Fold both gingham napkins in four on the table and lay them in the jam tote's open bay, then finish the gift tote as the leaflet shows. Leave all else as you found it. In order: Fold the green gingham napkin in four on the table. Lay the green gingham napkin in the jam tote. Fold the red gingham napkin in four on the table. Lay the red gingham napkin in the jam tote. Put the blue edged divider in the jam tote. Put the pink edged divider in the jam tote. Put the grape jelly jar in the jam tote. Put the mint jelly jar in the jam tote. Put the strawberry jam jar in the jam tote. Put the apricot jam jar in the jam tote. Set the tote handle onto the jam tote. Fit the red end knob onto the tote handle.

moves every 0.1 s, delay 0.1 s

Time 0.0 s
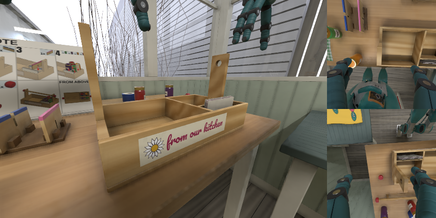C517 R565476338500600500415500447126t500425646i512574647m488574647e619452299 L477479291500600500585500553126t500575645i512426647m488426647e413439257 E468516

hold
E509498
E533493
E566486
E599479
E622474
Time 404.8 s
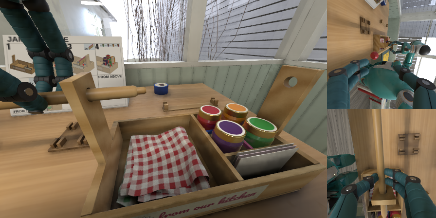C530 R466512282495600500484499599009t500487645i512513646m488513646e543457295 L382499268593534514533406505057t500538646i512464647m488464646e364466196 E490530

L514518501502500488500t500499500i500501500m500501500
L515518502502499488500
L515518502502499488500
L517517502502499489500t500499500i500501500
L518517502502499490500
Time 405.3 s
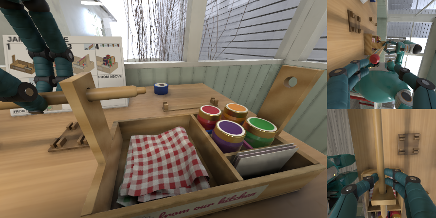C530 R466512282495600500484499599009t500486645i512513646m488513646e543457295 L390509269598511516511401502056t500537646i512464647m488465646e364479195 E490530

L514513502501500492500
L509509501501500495500
hold
L501501500500500499500
L500500500
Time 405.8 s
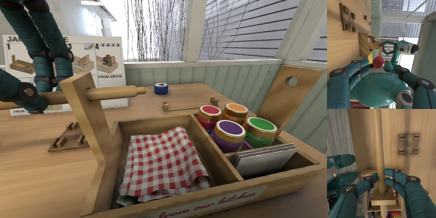C530 R466512282495600500484499599009t500486645i512513646m488513646e543457295 L395513269599500516500400500055t500537646i512465647m488465646e365487195 E490530

hold
Lt500499500
L501501500i500501500
L503502500
L507503500t500496499i500503499m500503500
L509503501t500498500i500502500m500502500
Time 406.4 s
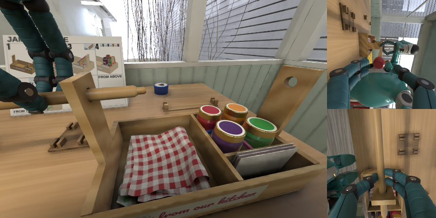C530 R466512282495600500484499599009t500486645i512513646m488513646e543457295 L396514269599500516500400500054t500536646i512465647m488465646e365488195 E490530

L510502502t500496499i500503500m500503500
L510502501t500499500
L510501501t500496500i500503500m500503500
L510500501t500500501i500501500m500502500
L508500501t500497500i500502500m500502500
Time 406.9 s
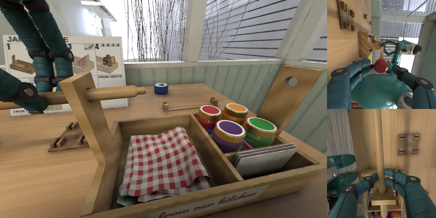C530 R466512282495600500484499599009t500486645i512513646m488513646e543457295 L401515270599500516500400500046t500532645i512469646m488468646e365488194 E490530

L504500501t500501500i500500501m500501500
L502500501i500499500
Li500499500
hold
hold
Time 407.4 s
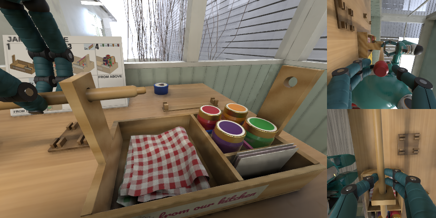C530 R466512282495600500484499599009t500486645i512513646m488513646e543457295 L404515271599500516500400500046t500532645i512469647m488469646e365488194 E490530

Lt500495500i500505500m500505500
hold
Lt500495500i500505500m500505500
Lt500495500i500505500m500505500
Lt500495500i500505500m500505500
Lt500495500i500505500m500505500
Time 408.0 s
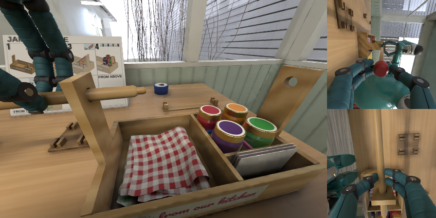C530 R466512282495600500484499599009t500486645i512513646m488513646e543457295 L404515271599500516500400500032t500525645i512475647m488476646e365488194 E490530

Lt500495500i500505500m500505500
Lt500495500i500505500m500505500
Lt500499500i500501500m500500501
Lt500488496i500509497m500508497
Lt500477489i500518493m500517493
Lt500470483i500525489m500524489
Lt500471485
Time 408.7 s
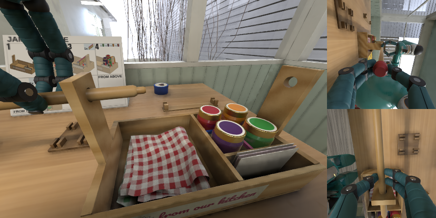C530 R466512282495600500484499599009t500486645i512513646m488513646e543457295 L404515271599500516500400500021t500518645i512480646m488481646e365488194 E490530

Lt500471485i500525490m500524490
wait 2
Rt500514494i500487494m500488495
Rt500500499i500499500m500499500
Rt500499500i500501500m500501500
Rt500498500i500502500m500502500
Rt500497500i500503500m500503500
Rt500492500i500508500m500508500
Rt500488500i500512500m500513500
Rm500510500
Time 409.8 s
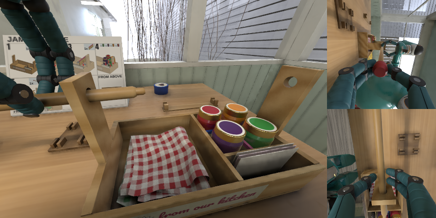C530 R466512282495600500484499599024t500479646i512520647m488520646e543457295 L404515271599500516500400500020t500518645i512480646m488481646e365488194 E490530

hold
hold
hold
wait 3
R500497500
R500492500
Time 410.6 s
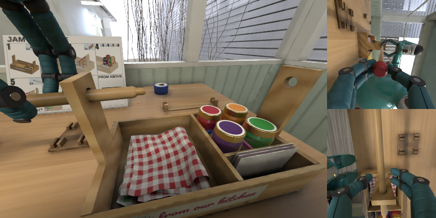C530 R466512282495600500484499599039t500471645i512528647m488528646e543458295 L404515271599500516500400500020t500518645i512480646m488481646e365488194 E490530

R499486500
R498483500t500499500i500501500m500501500
R499481501500502499500
R500481502500504498500t500498500i500502500m500502500
R500481504500506497500m500501500
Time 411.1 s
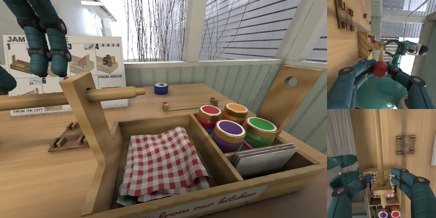C530 R466504282495600500486499599041t500470646i512528647m488529646e542453295 L404515271599500516500400500020t500518645i512480646m488481646e365488194 E490530

R499482506500507497500m500501500
R500487506500506497500
R500492504500504498500
R500496502
hold
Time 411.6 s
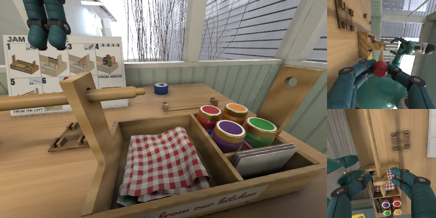C530 R466497285500600500495500600043t500469646i512530647m488530646e540448293 L404515271599500516500400500020t500518645i512480646m488481646e365488194 E490530

hold
hold
R503500503500502500500 L501499501
R506500507500505500500t500499500i500501500m500501500 L502498502
R509499510500508500500 L504498503
R511499512500509500500 L506498503500500501500
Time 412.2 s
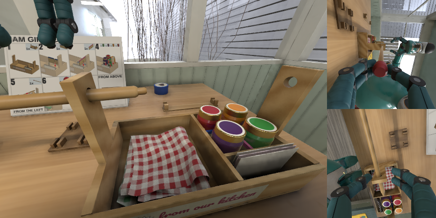C530 R468497287500600500500500600044t500469646i512530647m488530646e541448293 L404515271599500516500400500020t500518645i512480646m488481646e365488194 E490530

R514498514500511500500 L508497503500501501500
R517498514500513500500t500499500i500501500m500501500 L509497504
R520499515500514500500 L510498504
R521500515500513500500 L512499503500500500500
R521500515500513500500e521497502 L513500503
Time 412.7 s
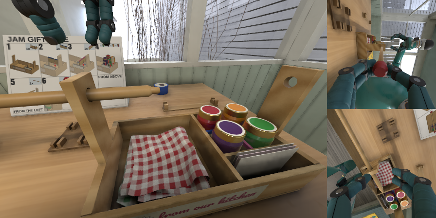C530 R477496294500600500523500597046t500468645i512531647m488531646e550448295 L409514273599501515501400500020t500518645i512480646m488481646e365488195 E490530

R521501514500513500500t500499500i500501500m500501500e521496502 L514500503e499498502
R521502513500513500500 L516500503
R523503513500513499500i500501500 L517500503
R524502513500514499500 L517499503
R524503512500514500500t500499500i500501500m500501500 L517500504
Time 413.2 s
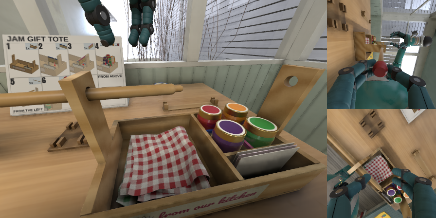C530 R489496302500600500547500588047t500467645i512532647m488532646e562446296 L418513274599502515502400500020t500518645i512480646m488481646e365487195 E490530

R524504511500513500500 L517500504
R524503511500513500500t500499500i500501500m500501500 L518500503
R524503510500513500500 L518500503
R525503509500513500500t500499500i500501500m500501500 L518500504
R526504508500513500500 L518500504
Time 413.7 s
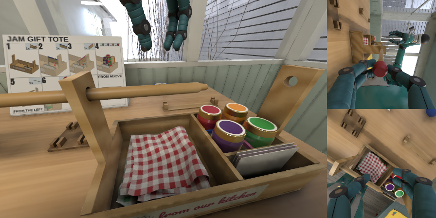C530 R502498307500600500568500574049t500466645i512533647m488532646e574448295 L428513276599502515502400500020t500518645i512480646m488481646e366489196 E490530

R527506508500513500500t500499500i500501500m500501500 L518499504
R528507508500513499500 L518499504
R529508508500513499500t500499500i500501500m500501500 L519499503
R529509507500513500500 L520500503
R529510506500513500500t500499500i500501500m500502500 L520499503
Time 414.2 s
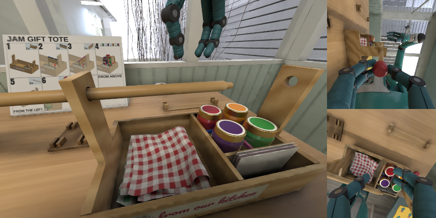C530 R517502311500600500584500555051t500465645i512534647m488533646e588449292 L438513278599502515502400500020t500518645i512480646m488481646e366492198 E490530

R530510506499513500500i500501500 L520499504
R530510507500513500500t500499500i500501500 L519500504e501503508
R529510507500512500500i500501500 L519500504
R529511507500511500500t500499500i500501500e521500488 L520499504
R529511506500510500500i500501500 L521499503t500472486i500525489m500524489
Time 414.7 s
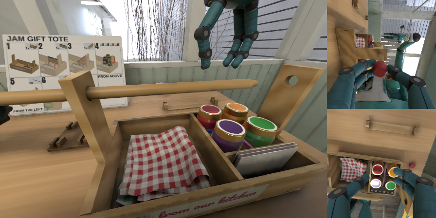C530 R534507315500600500594500533053t500464645i512535646m488535646e602452287 L449513280599502515502400500020t500518645i512480646m488481646e367495202 E490530

R529510504500509500500 L520500503
R526510504500508499500 L517501503
R521508505500508500500t500499500i500501500m500501500 L515500502
R516507504500506500500 L512500502
R512505503500504500500 L509500502
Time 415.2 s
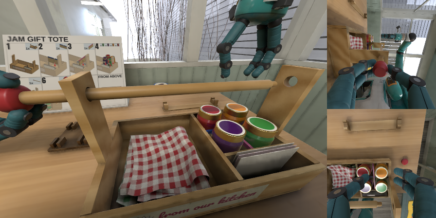C530 R547513317500600500598501517055t500463645i512535646m488535646e612453280 L459513281599502515502400500020t500518645i512481646m488482646e369499206 E490530

R507503501 L505500500
R502501500500501500500 L502500500
R500500500
hold
L500500500
L502500500
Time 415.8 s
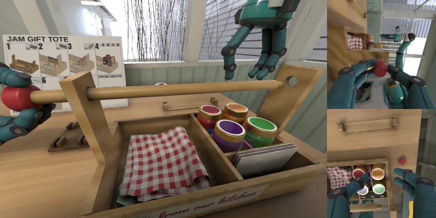C530 R550514318500600500599500514055t500463645i512536646m488536646e614453278 L461513282599502515502400500020t500518645i512481646m488482646e369499207 E490530

L504500500
L505500500500500499500
L505500500
L504500501
L504500501
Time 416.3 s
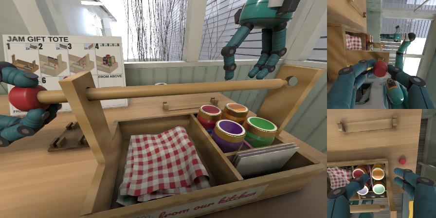C530 R550514318500600500599500515055t500463645i512536646m488536646e614453278 L463513282599501515501400500020t500518645i512481646m488482646e370501208 E490530

L504501501
L504500501
L504500501
L505500501
L505500501
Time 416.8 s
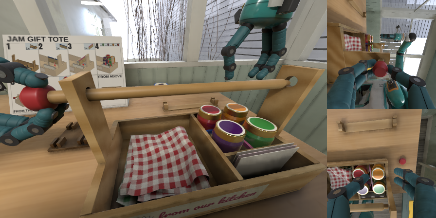C530 R550514318500600500599500515055t500463645i512536646m488536646e614453278 L465513282599501515501400500020t500518645i512481646m488482646e370501209 E490530

L504500500
L504500500
L505500500
L505500501
L504500501
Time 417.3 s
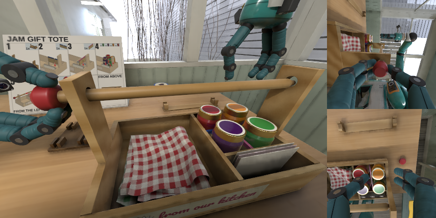C530 R550514318500600500599500515055t500463645i512536646m488536646e614453278 L468513283599501515501400500020t500518645i512481646m488482646e371502210 E490530

L504500500
L505500500
L505500501
L504500501
L504500501
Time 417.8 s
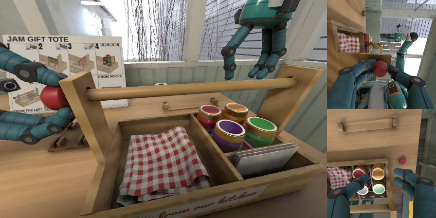C530 R550514318500600500599500515055t500463645i512536646m488536646e614453278 L470513283599501515501400500020t500518645i512481646m488482646e372503212 E490530

L505500501
L505500501
L500500500
hold
hold
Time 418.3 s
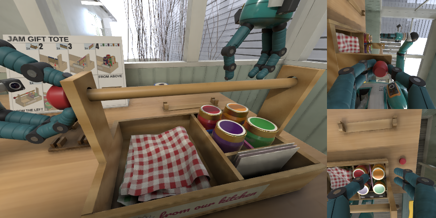C530 R550514318500600500599500515055t500463645i512536646m488536646e614453278 L471513283599501515501400500020t500518645i512481646m488482646e372504212 E490530

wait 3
Lt500476489i500521492m500521492
Lt500489496i500509497m500509497
Lt500501500i500499500m500499500
Lt500502500i500498500m500498500
Lt500503500i500497500m500497500
Lt500503500i500497500m500497500
Lt500509500i500491500m500491500
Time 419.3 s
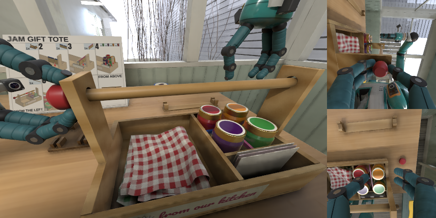C530 R550514318500600500599500515055t500463645i512536646m488536646e614453278 L471513283599501515501400500026t500522645i512478646m488479646e372504212 E490530

Li500490500m500491500
Li500490500m500494500
Li500493500m500498500
hold
Li500497501
